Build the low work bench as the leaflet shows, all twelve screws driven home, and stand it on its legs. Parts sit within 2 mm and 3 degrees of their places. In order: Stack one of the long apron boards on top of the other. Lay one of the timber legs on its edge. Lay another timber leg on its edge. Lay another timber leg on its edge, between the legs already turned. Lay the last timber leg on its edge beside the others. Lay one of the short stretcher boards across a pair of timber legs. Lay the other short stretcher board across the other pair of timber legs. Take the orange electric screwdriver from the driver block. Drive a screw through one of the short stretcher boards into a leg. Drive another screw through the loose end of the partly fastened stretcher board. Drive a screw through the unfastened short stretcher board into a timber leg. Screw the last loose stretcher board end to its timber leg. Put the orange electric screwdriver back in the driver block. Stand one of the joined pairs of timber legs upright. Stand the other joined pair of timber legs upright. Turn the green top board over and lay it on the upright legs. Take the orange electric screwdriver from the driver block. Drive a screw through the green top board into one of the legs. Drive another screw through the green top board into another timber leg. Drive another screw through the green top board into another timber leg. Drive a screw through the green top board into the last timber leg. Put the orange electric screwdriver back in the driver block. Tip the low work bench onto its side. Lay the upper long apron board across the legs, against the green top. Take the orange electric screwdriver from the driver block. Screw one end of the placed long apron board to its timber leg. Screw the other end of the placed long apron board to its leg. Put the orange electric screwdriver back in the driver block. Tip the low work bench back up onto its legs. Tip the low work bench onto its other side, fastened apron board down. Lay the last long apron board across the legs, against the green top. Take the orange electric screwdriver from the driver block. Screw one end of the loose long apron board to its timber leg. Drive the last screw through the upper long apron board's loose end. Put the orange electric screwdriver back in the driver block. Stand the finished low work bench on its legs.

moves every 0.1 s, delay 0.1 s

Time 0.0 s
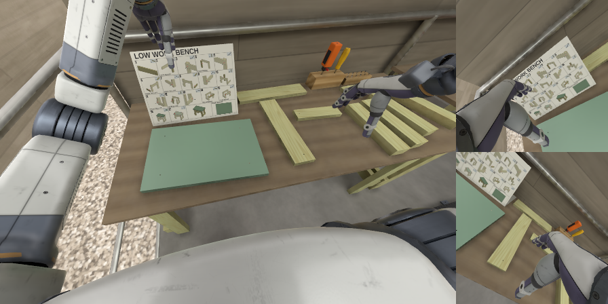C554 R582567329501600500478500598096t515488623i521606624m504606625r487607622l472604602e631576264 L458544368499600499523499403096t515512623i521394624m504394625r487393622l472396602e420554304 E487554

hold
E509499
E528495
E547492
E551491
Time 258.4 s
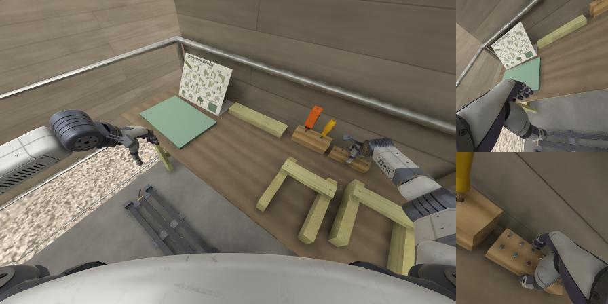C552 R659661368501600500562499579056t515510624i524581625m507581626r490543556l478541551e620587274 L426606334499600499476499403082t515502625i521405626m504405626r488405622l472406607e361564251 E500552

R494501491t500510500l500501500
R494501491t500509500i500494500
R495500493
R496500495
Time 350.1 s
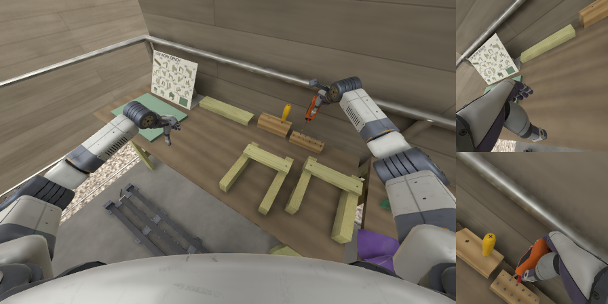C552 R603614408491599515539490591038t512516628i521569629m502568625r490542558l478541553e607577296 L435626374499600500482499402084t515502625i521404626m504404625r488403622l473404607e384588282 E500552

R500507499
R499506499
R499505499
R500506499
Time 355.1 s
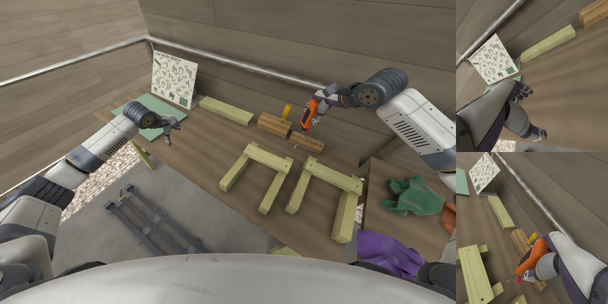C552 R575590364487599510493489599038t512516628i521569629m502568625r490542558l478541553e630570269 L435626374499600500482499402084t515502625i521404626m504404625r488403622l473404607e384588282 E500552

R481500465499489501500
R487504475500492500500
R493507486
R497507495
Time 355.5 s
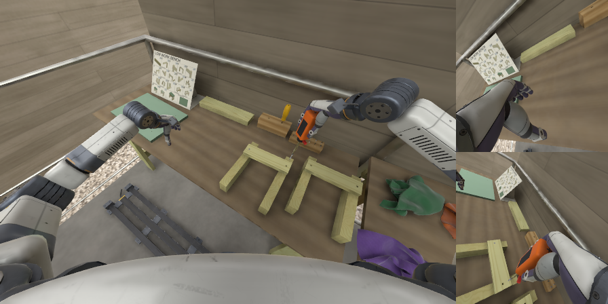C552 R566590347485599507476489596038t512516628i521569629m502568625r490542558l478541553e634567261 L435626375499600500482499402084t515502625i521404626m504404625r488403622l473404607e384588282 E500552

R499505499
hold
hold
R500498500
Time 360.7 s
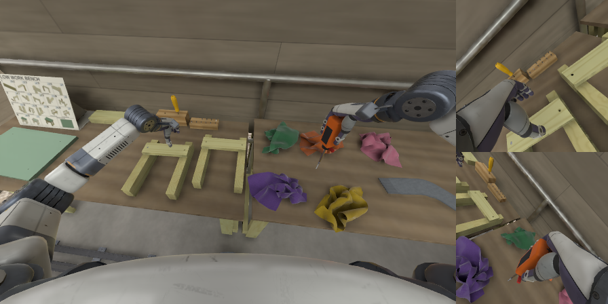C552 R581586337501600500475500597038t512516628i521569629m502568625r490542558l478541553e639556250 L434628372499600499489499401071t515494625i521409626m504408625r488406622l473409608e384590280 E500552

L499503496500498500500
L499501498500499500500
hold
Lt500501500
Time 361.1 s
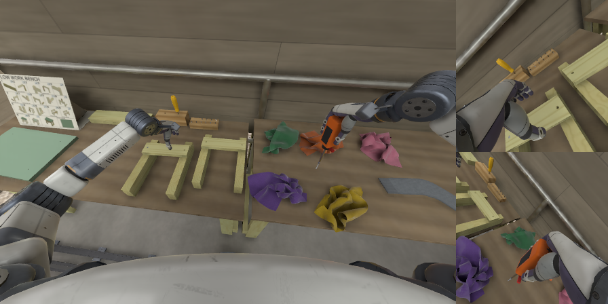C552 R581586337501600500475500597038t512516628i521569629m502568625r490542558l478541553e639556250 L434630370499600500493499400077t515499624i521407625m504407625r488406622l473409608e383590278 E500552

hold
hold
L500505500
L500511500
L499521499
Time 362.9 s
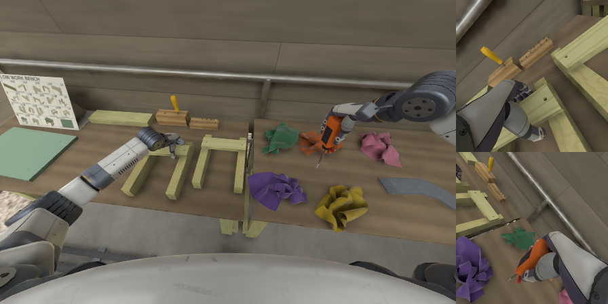C552 R581586337501600500475500597038t512516628i521569629m502568625r490542558l478541553e639556250 L434649370499600499493499400076t515499624i521408625m504407625r488406622l473409608e386597275 E500552

Lt505461497i502521498m500519497
Lt505456491i500509499m500508499
Lt503455491i499515500m501516499
Lt502455490i498516500
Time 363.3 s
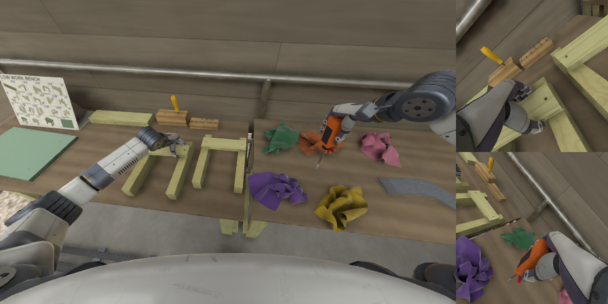C552 R581586337501600500475500597038t512516628i521569629m502568625r490542558l478541553e639556250 L434649370499600499493499400058t517487626i523414626m504414626r488406622l473409608e386597276 E500552

Lt500456489
Lt499455488
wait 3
L499501498
L499501496
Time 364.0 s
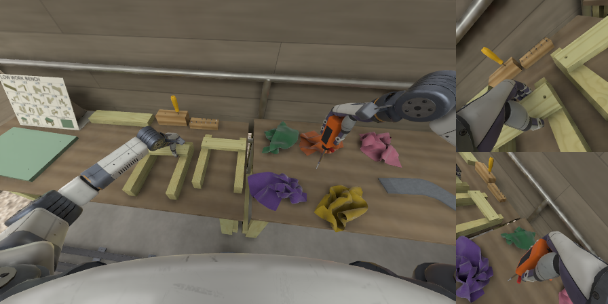C552 R581586337501600500475500597038t512516628i521569629m502568625r490542558l478541553e639556250 L434648370499600499493499400057t517483627i521410626m503410628r488406622l473409608e386597276 E500552

hold
hold
hold
hold
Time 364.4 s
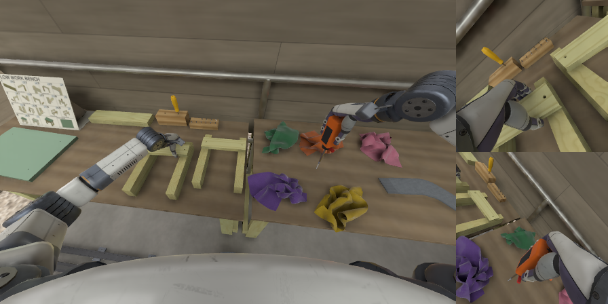C552 R581586337501600500475500597038t512516628i521569629m502568625r490542558l478541553e639556250 L434648369499600500493500400057t516482627i521409626m503409628r488406622l473408608e386597275 E500552

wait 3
L498502498
L497502498
L497502498
hold
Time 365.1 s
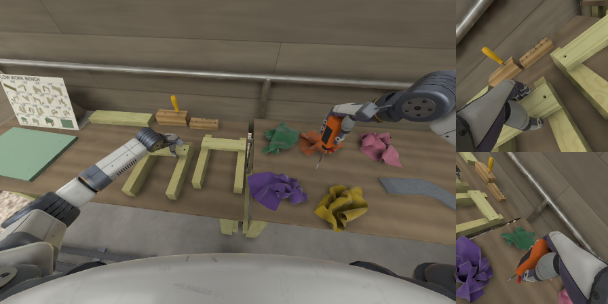C552 R581586337500600500475500597038t512516628i521569629m502568625r490542558l478541553e638556250 L434648369499600500493500400058t516482627i522409626m504409628r488406622l473408608e385597275 E500552

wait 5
Lt499493499i499502500m500498497r500504500l499501500
Lt499498499i499509500m500502497
Lt500486497i499516500m500506497
Lt500489498i499514500
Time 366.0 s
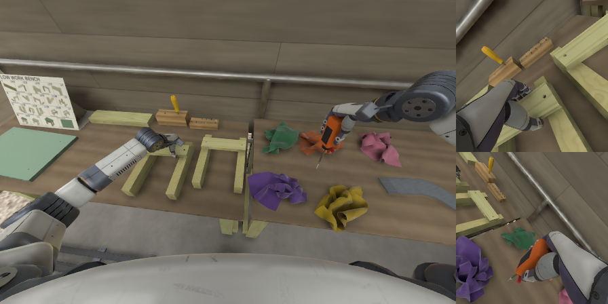C552 R581586337501600500475500597038t512516628i521569629m502568625r490542558l478541553e638556250 L433648368499600500493499400060t516482627i521408626m504407627r488407622l473410609e385597274 E500552

Lt500493498i500510500m500505500l499500500
L499500499t500499499i500506500m500503500r499500500
Lt500503499i500503500m500500501r500501500
Lt500505500i500501500m500499500l500496499
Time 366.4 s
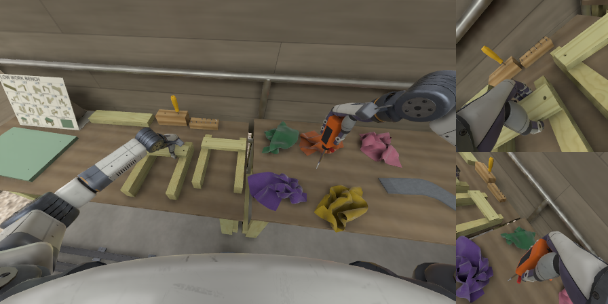C552 R581586337501600500475500597038t512516628i521569629m502568625r490542558l478541553e639556250 L433649368499600499493499400061t516487626i521412626m504411625r487409622l473414610e385597274 E500552

L500498500t500502499i499504500m500503500
L500494500t499502499m500504499
L500487500t499512499i500492500m500494500r500494500l499493497
L500480500i500489499m500492500
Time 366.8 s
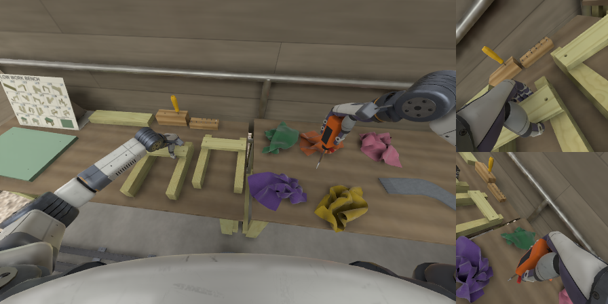C552 R581586337501600500475500597038t512516628i521569629m502568625r490542558l478541553e639556249 L433647368499600499493499400063t515491625i521413626m504412625r488410622l473410609e385597274 E500552

L500471499i500491499
L499463498i500499500
L497459493500501500500e487482501
L496459485500502500500e483479496
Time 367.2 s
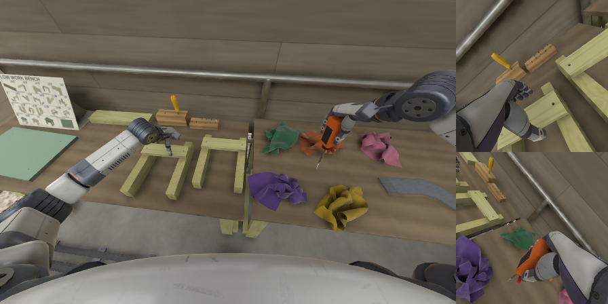C552 R581586337501600500475500597038t512516628i521569629m502568625r490542558l478541553e639556250 L433635368499600500493500400083t515502624i521404625m504405625r488404622l473408608e383593275 E500552

L494462474500504500500i500501500
L493463463500505500500
L492465456499506500500
L491466454499507500500
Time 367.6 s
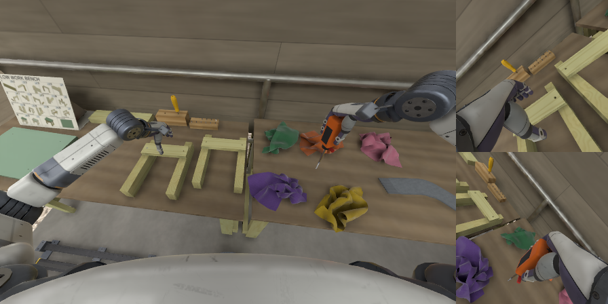C552 R581586337500600500475500597038t512516628i521569629m502568625r490542558l478541553e639556249 L431621358499600500488500401082t515502624i521405626m504404625r488404622l473408608e375585270 E500552

L491469457499507500500
L493472460499507499500
L496479468499506499500
L497487476
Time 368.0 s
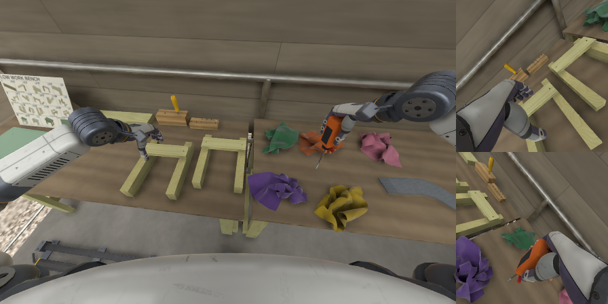C552 R581586337500600500475500597038t512516628i521569629m502568625r490542558l478541553e639556250 L428607339499600500478500402082t515502624i521405626m504404625r488404622l473408608e365573258 E500552

L499494487500502500500
L499498494
hold
hold
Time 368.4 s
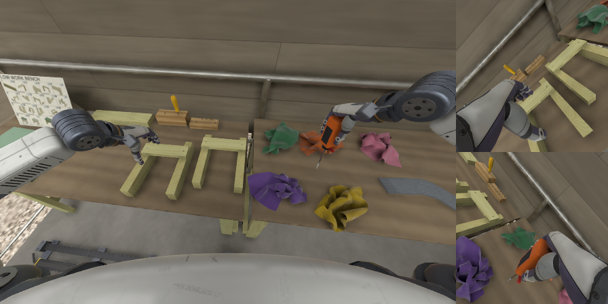C552 R581586337501600500475500597038t512516628i521569629m502568625r490542558l478541553e639556250 L427605334498600500476500403082t515502624i521405626m504404625r488404622l473408608e362567253 E500552

hold
R504496498501500502500
R509491497502500505500
R514484497503500507500
R516477498504500509500
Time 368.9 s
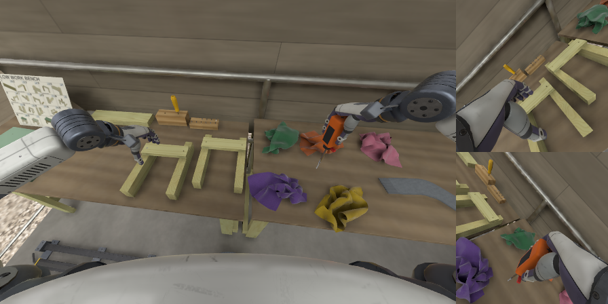C552 R583585336498600501475498597038t512516628i521569629m502568625r490542558l478541553e639554246 L427605334499600500476499403082t515502624i521405626m504404625r488404622l473408608e362567252 E500552

R517468503504500509500
R516462509503500507500
R511462514502500504500
R505467514 L500500501
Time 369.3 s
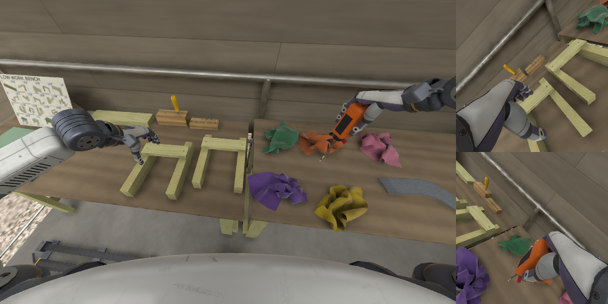C552 R589573338486599506475490596038t512516628i521569629m502568625r490542558l478541553e640548241 L427605334499600500476500403082t515502624i521405626m504404625r488404622l473408608e361567253 E500552

R501476512
R500483508500500500500
R500490503
R500495500
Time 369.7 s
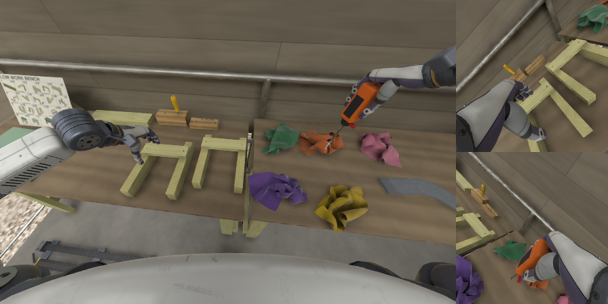C552 R590563342485599507475489596038t512516628i521569629m502568625r490542558l478541553e639554249 L427605334499600500476499403082t515502624i521405626m504404625r488404622l473408608e362567252 E500552

hold
hold
B501501501
B501507508
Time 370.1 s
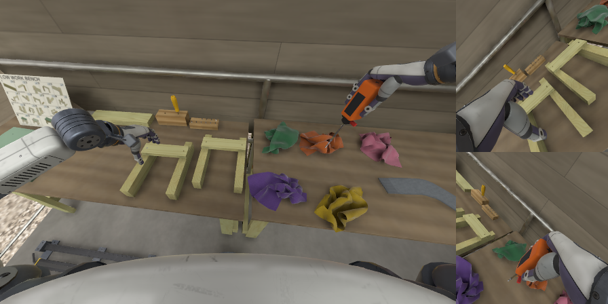C552 R590562343485599507475489596038t512516628i521569629m502568625r490542558l478541553e639554250 L427605334499600500476500403082t515502624i521405626m504404625r488404622l473408608e362567253 E500552

B502518521
B504531536
B506543549
B510552560
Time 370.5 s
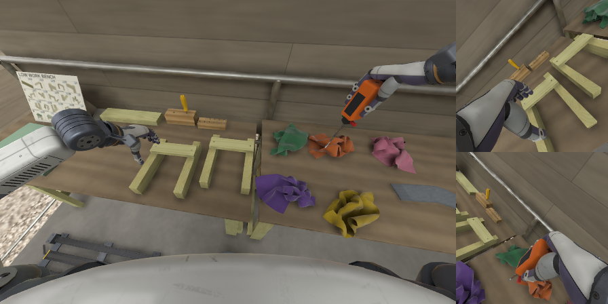C552 R590562343484598507475489596038t511516628i521569629m502568625r490542558l478541553e636554251 L427604335498600500476499403082t515502624i521405626m504404625r488404622l473408608e359567253 E500552

B513558568
B516560571
B520559571
B522556569
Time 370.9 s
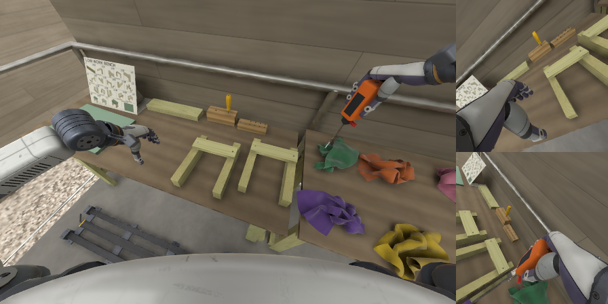C552 R590562343485599507475490596037t512516628i521569629m502568624r490542558l478541553e639554250 L427605334499600500476500403082t515502624i521405626m504404625r488404622l473408608e362567252 E500552

Rt500520499i499493499 B522550563
B521541553
B518530541
B512518527
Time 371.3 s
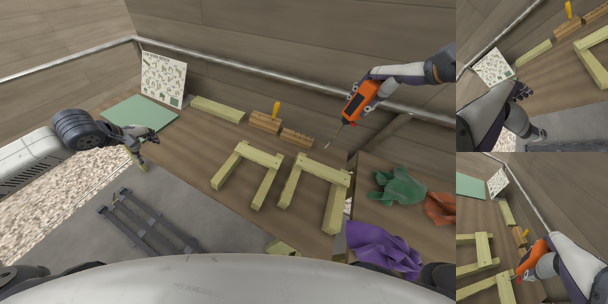C552 R591562342485599506475490596038t512515628i521569629m502568624r490542558l478541553e640554250 L428605334499600500476500403082t515502624i521405626m504404625r488404622l473408608e363567252 E500552

B505507512
hold
hold
hold
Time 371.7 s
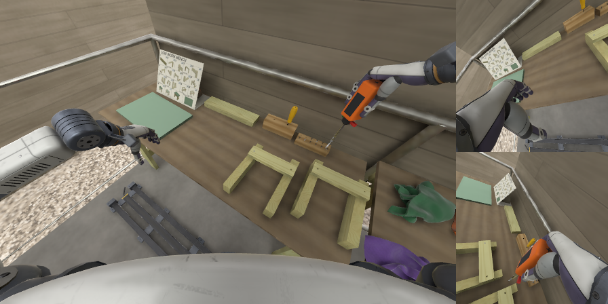C552 R591562342485599507475490596038t511515628i520570629m502568625r490542558l478541553e639554250 L428605334499600500476499403082t515502624i521405626m504404625r488404622l473408608e362567252 E500552

hold
hold
hold
hold
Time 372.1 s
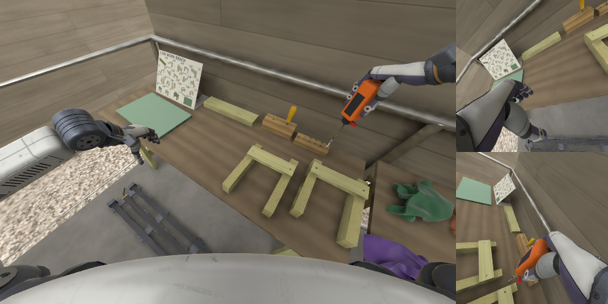C552 R590562343485599507475489596039t511515628i520570629m502568625r490542558l478541553e639554250 L427605334499600500476499403082t515502624i521405626m504404625r488404622l473408608e362567252 E500552

hold
hold
hold
R496503500
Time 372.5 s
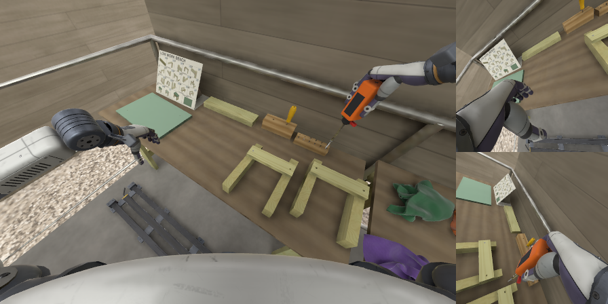C552 R590562343485599507475489596039t511515628i520570629m502568625r490542558l478541553e638554250 L427605334499600500476500403082t515502624i521405626m504404625r488404622l473408608e361567253 E500552

R491509499
R484518499
R477525500500501500500
R471533500
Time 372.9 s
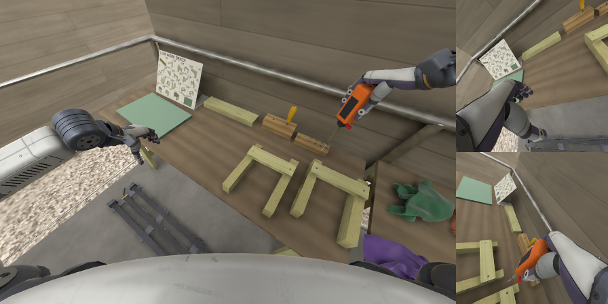C552 R587566343485599507475489596039t511515628i520570629m502568625r490542558l478541553e639555250 L427605334499600500476500403082t515502624i521405626m504404625r488404622l473408608e361567253 E500552

R469536500
R470538499
R473536499
R479531499
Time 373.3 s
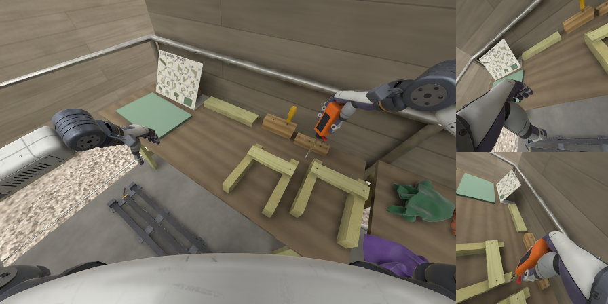C552 R575580343485599507476490597039t511515628i520570629m502568625r490542558l478541553e638559252 L427605334499600500476499403082t515502624i521405626m504404625r488404622l473408608e362567253 E500552

R486524500
R493516499
R497509499
hold
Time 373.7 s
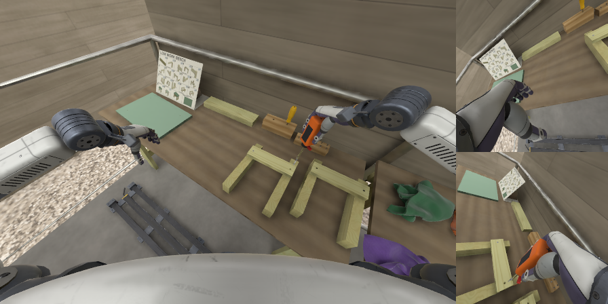C552 R569591342485599507476490597039t511515628i520570629m502568625r490542558l478541553e637563254 L427605334499600500476499403082t515502624i521405626m504404625r488404622l473408608e362567253 E500552

hold
hold
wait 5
R501499499
hold
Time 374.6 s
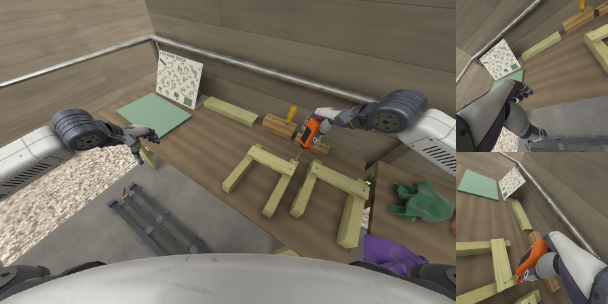C552 R569592342485599507476489597039t511515628i520570629m502568625r490542558l478541553e637563254 L427605334499600500476499403082t515502624i521405626m504404625r488404622l473408608e362567253 E500552

hold
hold
R499502499
R499506499
R499510498
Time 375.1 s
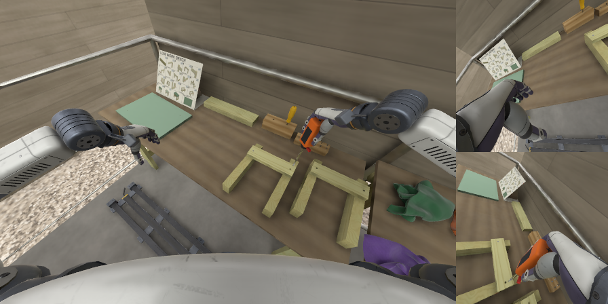C552 R569592342485599507476489597039t511515628i520570629m502568625r490542558l478541553e637563254 L427605334499600500476499403082t515502624i521405626m504404625r488404622l473408608e362567253 E500552

R499510499
R499510499
R499508500
R500507500
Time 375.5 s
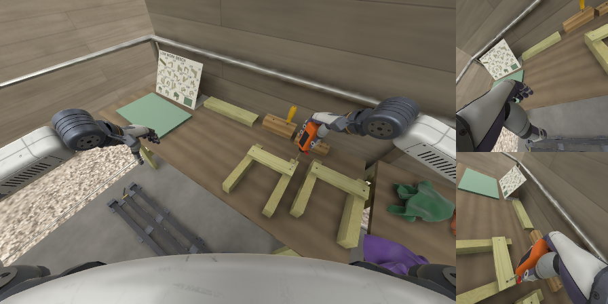C552 R569596342485599507476490597039t511515628i520570629m502568625r490542558l478541553e637564253 L427605334499600500476500403082t515502624i521405626m504404625r488404622l473408608e362567253 E500552

R500504500
R500502499
hold
hold
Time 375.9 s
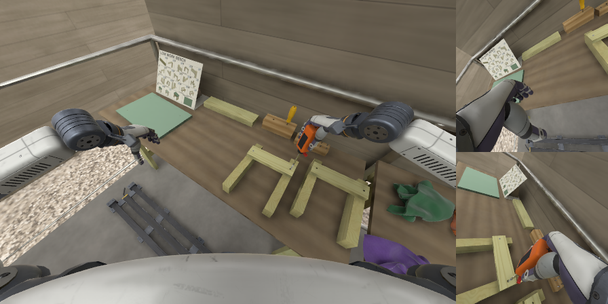C552 R569599342485599507476490597039t511515628i520570629m502568625r490542558l478541553e637564252 L427605334499600500476499403082t515502624i521405626m504404625r488404622l473408608e362567253 E500552

hold
R500495500
R500490500
R499483501
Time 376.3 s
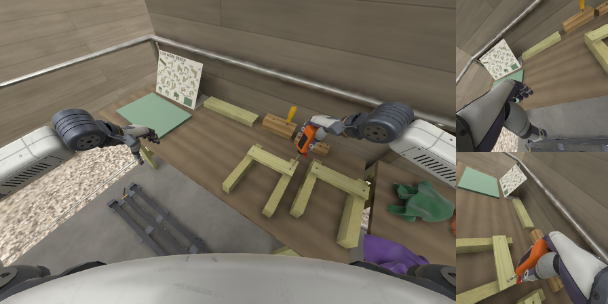C552 R569599342485599507476490597039t511515628i520570629m502568625r490542558l478541553e637564252 L427605334499600500476500403082t515502624i521405626m504404625r488404622l473408608e362567253 E500552

R499479501
R499480501
R500485500
R500494500
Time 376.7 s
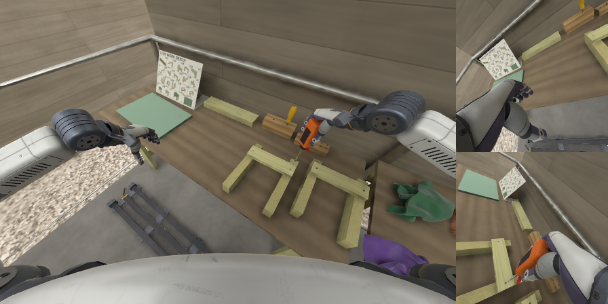C552 R568592342485599507476489597039t511515628i520570629m502568625r490542558l478541553e637564254 L427605334499600500476499403082t515502624i521405626m504404625r488404622l473408608e362567253 E500552

R500500500
R500503500
hold
hold
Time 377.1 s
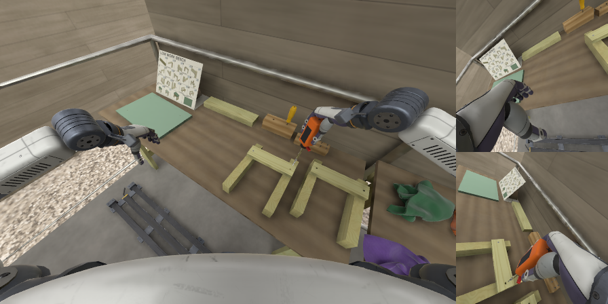C552 R568591342485599507476490597039t511515628i520570629m502568625r490542558l478541553e637564254 L427605334499600500476500403082t515502624i521405626m504404625r488404622l473408608e362567253 E500552

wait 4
R499503498
R499508498
R499512497
R499513498
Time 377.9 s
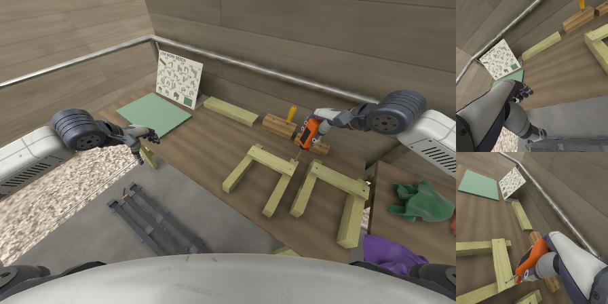C552 R568593342485599507476489597039t511515628i520570629m502568625r490542558l478541553e637564254 L427605334499600500476500403082t515502624i521405626m504404625r488404622l473408608e362567253 E500552

R499511499
R500509500
R500507500
R500506500
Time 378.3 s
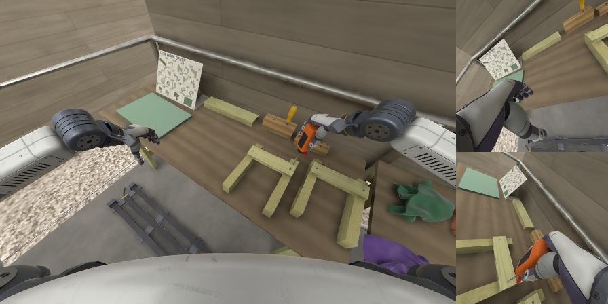C552 R568598342485599507476490597039t511515628i520570629m502568625r490542558l478541553e637564253 L427605334499600500476499403082t515502624i521405626m504404625r488404622l473408608e362567253 E500552

hold
hold
hold
R500502500
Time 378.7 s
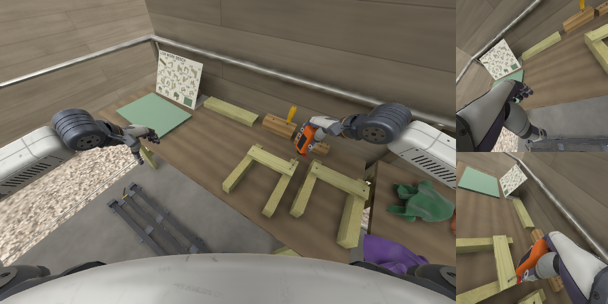C552 R568600342485599507476490597039t511515628i520570629m502568625r490542558l478541553e637565253 L427605334499600500476499403082t515502624i521405626m504404625r488404622l473408608e362567253 E500552

R499506500
R499507500
R499504501
R500503501
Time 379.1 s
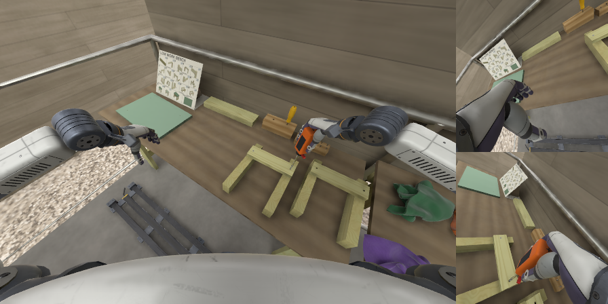C552 R568602342485599507476490597039t511515628i520570629m502568625r490542558l478541553e637565253 L427605334499600500476500403082t515502624i521405626m504404625r488404622l473408608e362567253 E500552

R500503500
R501503499
R502504498
R502505498
